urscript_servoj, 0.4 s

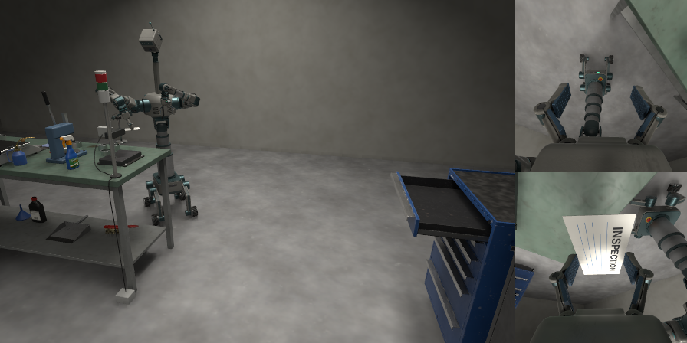R joints -33 132 31 89 139 -72 106, 511 -338 162, 0 29 -96, -100 0 0, 75. L joints 103 3 -66 74 93 -115 74, 485 -51 236, 0 0 -100, 0 -100 0, 96. Torso joints 305. Base. Camera 3259 -656 776, -83 43 -35, 46 89 1
servoj([-0.5814, 2.3016, 0.5412, 1.5581, 2.4333, -1.2606, 1.8449]) # right
rq_move(56) # right
servoj([1.8035, 0.0510, -1.1554, 1.2994, 1.6148, -2.0137, 1.2917]) # left
rq_move(0) # left
set_torso([0.305])
set_base([0.000, 0.000, 0.0000])

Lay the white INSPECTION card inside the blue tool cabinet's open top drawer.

servoj([-0.5800, 2.2989, 0.5403, 1.5583, 2.4326, -1.2614, 1.8439]) # right
rq_move(66) # right
servoj([1.8041, 0.0483, -1.1552, 1.2977, 1.6154, -2.0142, 1.2929]) # left
set_base([0.088, 0.061, 0.0994])
